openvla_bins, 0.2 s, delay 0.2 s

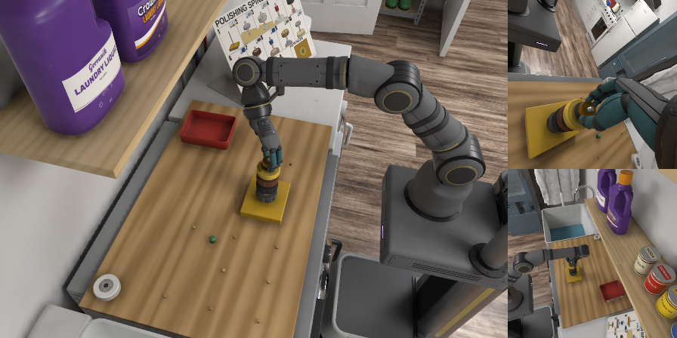R 36 -21 960, -3 64 77, 38 72 -58, 25, tips 13 21 104, 20 58 105, 5 58 104. Base. Camera 902, 3 -64 -76

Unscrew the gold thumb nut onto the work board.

128 128 128 128 128 128 30 128 127 128 128 128 128 128 128 128 128 128 128
